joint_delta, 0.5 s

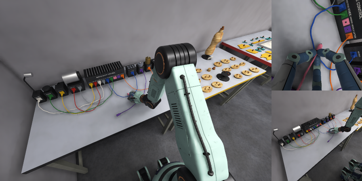R joints 8 41 122 -34 -50 67, 560 20 18, 78 31 -54, 57 -70 42, 4, tips 0 -10 147, 8 5 147, -9 6 147. Torso joints 255. Base. Camera 47 181 681, 62 -24 -75, -37 -93 0

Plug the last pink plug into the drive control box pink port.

R500500500500500500496t500509496i496498497m509493497
